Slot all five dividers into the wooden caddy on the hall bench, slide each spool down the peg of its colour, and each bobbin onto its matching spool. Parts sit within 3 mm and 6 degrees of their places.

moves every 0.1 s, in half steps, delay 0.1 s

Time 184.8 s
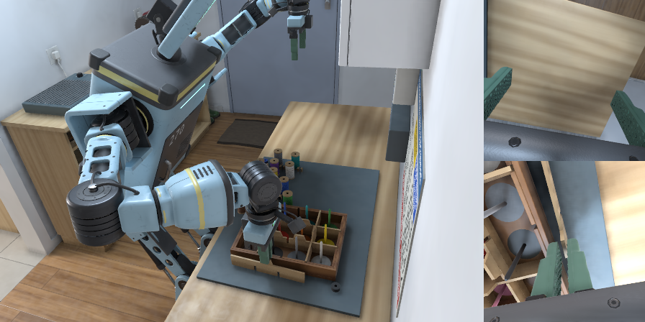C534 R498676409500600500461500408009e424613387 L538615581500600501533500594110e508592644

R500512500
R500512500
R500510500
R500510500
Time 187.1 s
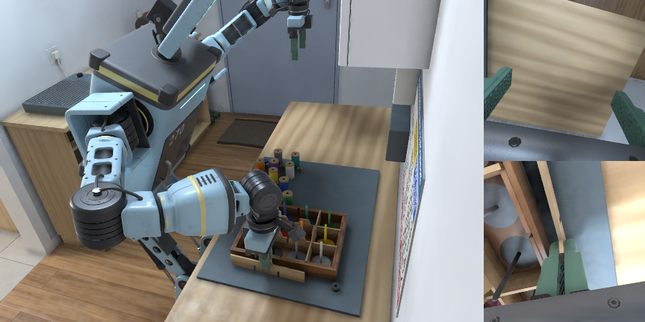C534 R498678409500600500462500408003e424614387 L538615581500600501533499594110e508592644

R505418507500488500500
R510432514500476500500
R511460518500468500500
R513474518500464500500
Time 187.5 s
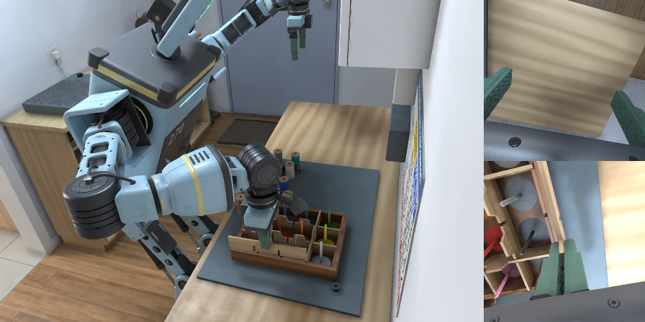C534 R499664412500600500475500403003e426609388 L538615581500600501533500594110e507591644

R513482518500462500500
R513486520500462500500
R513490520500464502500
R513494518500464502500
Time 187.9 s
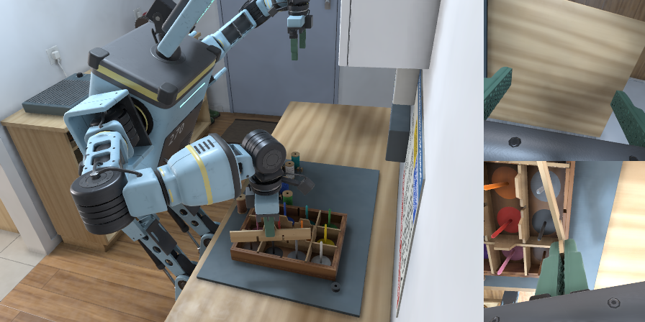C534 R502660416500600500503500400003e430607389 L538615581500600501533499594110e507591644

R513496518500464500500
R513496520500462498500
R513498520500462500500
R513500518500464500500e521492507
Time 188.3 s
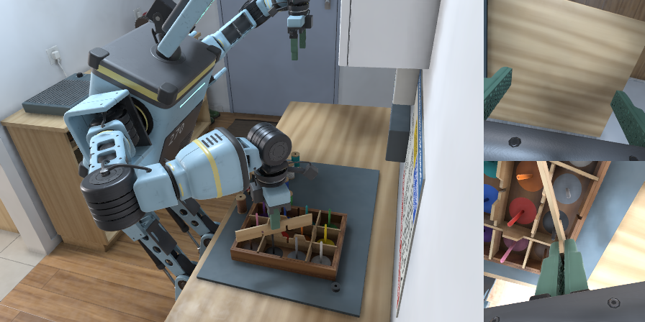C534 R504659420500600500530500405003e434607390 L538615581500600501533499594110e507591644

R513500518500464500500
R513498518500464500500
R513498520500464500500
R513504520500464500500
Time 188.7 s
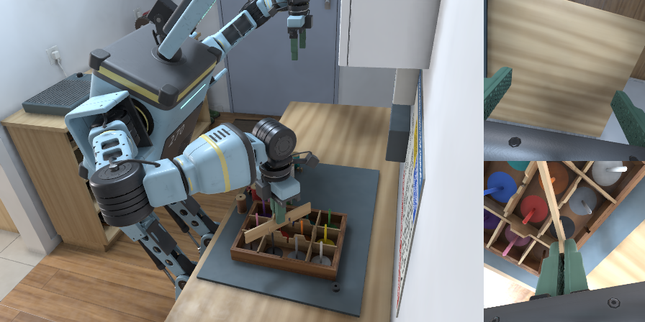C534 R507659424500600500555500417003e438606392 L538615581500600501533499594110e508592644

R513504520500462500500
R513504518500462500500
R513504518500464500500
R513506518500464500500
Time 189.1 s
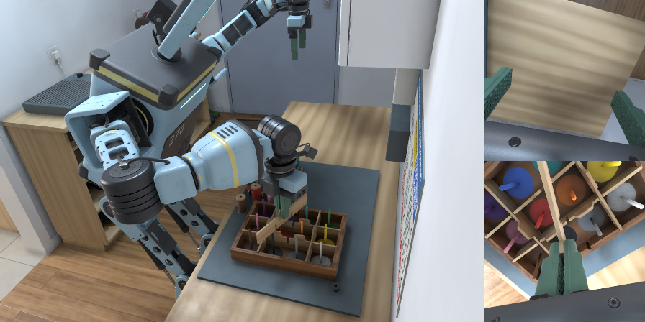C534 R510660428500600500576500435003e442607393 L538615581500600501533499594110e508592644

R513506518500464500500
R511508518500464500500
R511510518500468500500e517496509
R508522511500478500500
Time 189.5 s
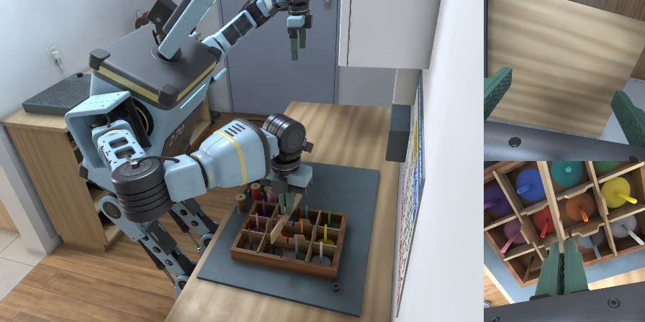C534 R513661432500600500591500458003e446607395 L538615581500600501533499594110e508592644

R505534507500488500500
R502540502500494500500
R500536500
R498522500
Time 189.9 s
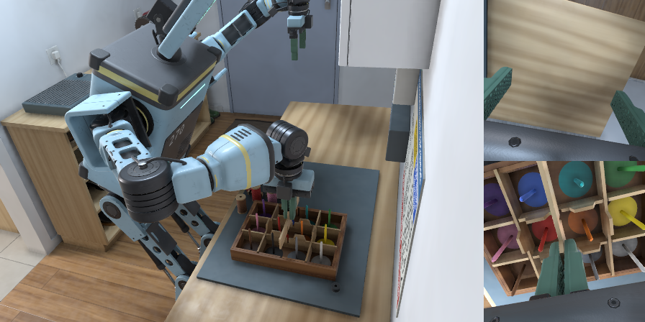C534 R514668434500600500594500467003e447610395 L538615581500600501533499594110e508592644

hold
R500500500
hold
hold
R502504500
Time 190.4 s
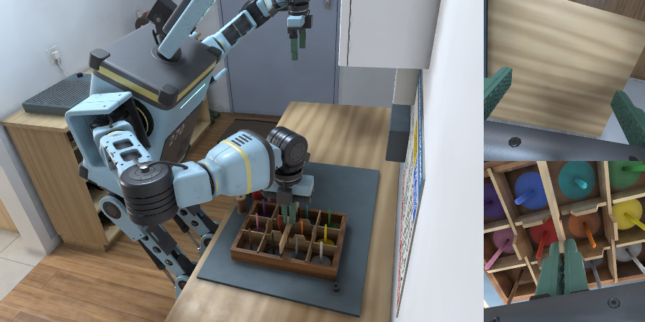C534 R514670434500600500594500466003e447611395 L538615581500600501533500594110e508592644

R502508500502500502500
R502512500
R500512500
R500510500
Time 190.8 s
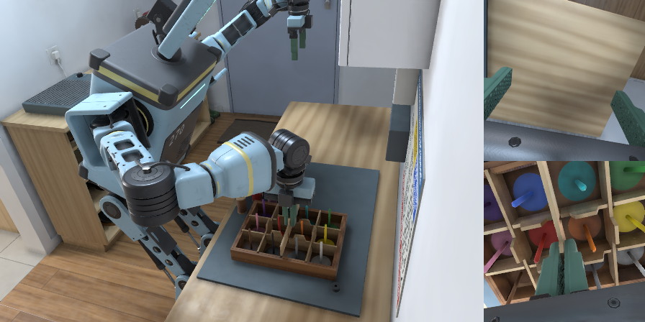C534 R514672434499600501594501466003e447612395 L538615581500600501533500594110e508592644

R500508500
R500506500
hold
hold
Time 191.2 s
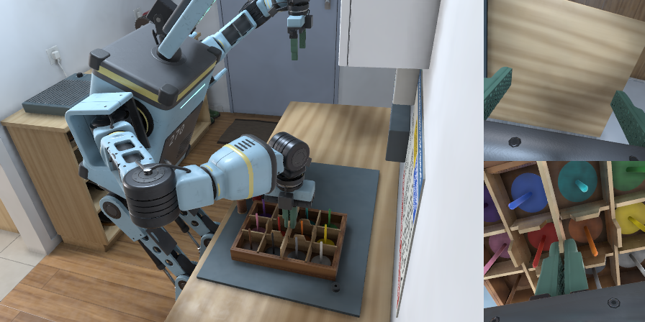C534 R514674434499600501594501466003e447612395 L538615581500600501533500594110e508592644

hold
R500504500
R500508500
hold
R500502500
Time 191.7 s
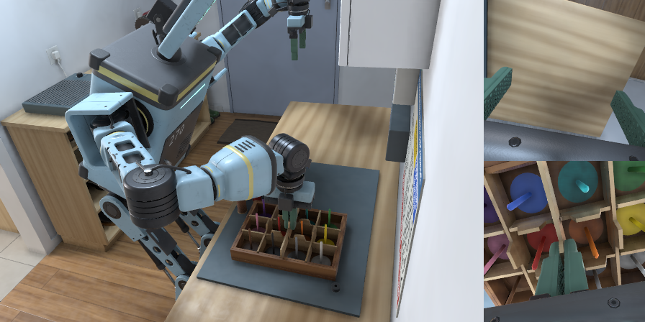C534 R514675434499600501594501466003e447613395 L538615581500600501533499594110e508592644

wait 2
R500508500
R500516500
R500520500
R500518500
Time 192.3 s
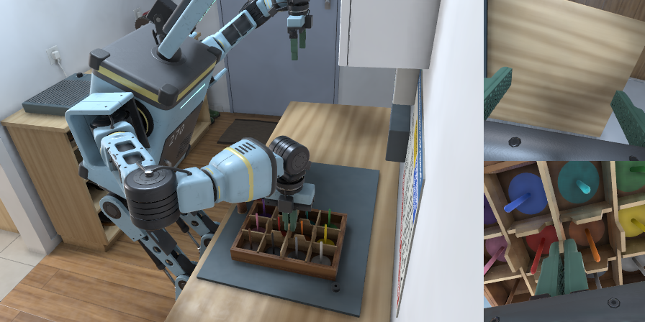C534 R514677434499600501594501466003e447614395 L538615581500600501533500594110e508592644

R500514500
R500512500
hold
hold
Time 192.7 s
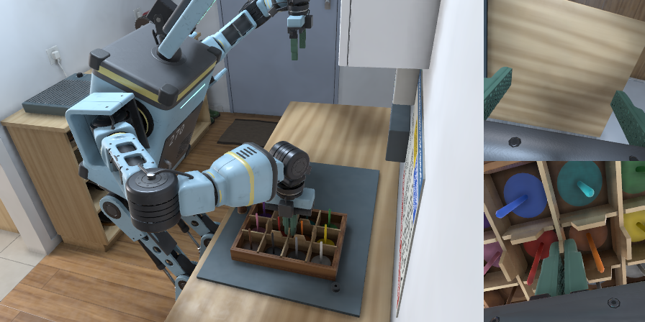C534 R514680434499600501594501466003e448615395 L538615581500600501533499594110e508592644

R502502500500500500514
R502502500500500500508
hold
hold
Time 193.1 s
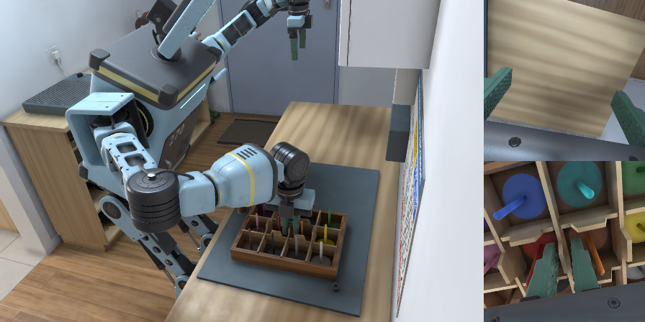C534 R514680434499600501594501466011e448615395 L538615581500600501533499594110e508592644

hold
hold
R500480500
R500460500
R500442500
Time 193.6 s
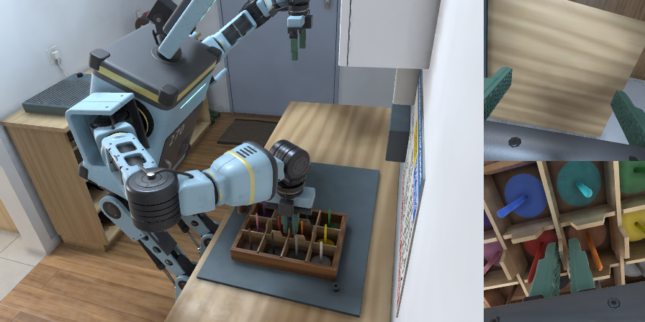C534 R514676434500600501594501466011e448614395 L538615581500600501533499594110e508592644

R497436504500500500529e500470502
R499450522e509472507
R501472547e520480513
R503488573
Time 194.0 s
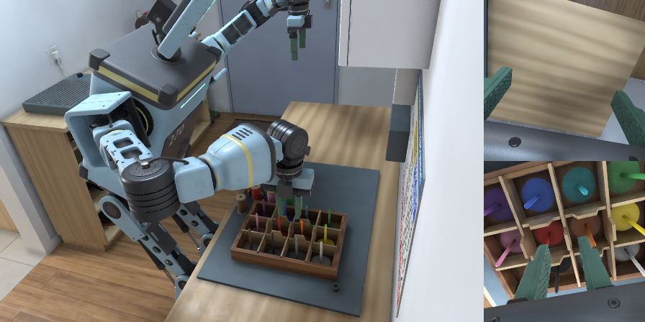C534 R514666439500600500594500466040e449608397 L538615581500600501533499594110e508592644

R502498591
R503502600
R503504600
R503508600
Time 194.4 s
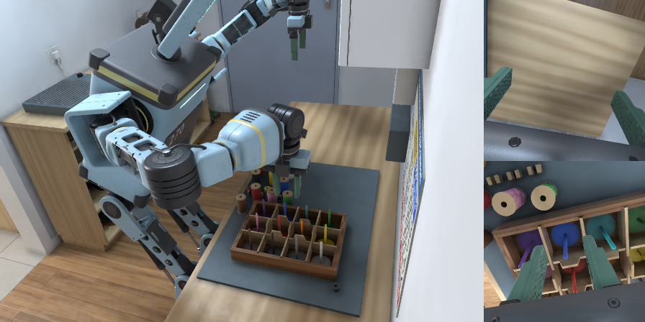C534 R514666459499600500594501466040e460608404 L538615581500600501533499594110e508592644

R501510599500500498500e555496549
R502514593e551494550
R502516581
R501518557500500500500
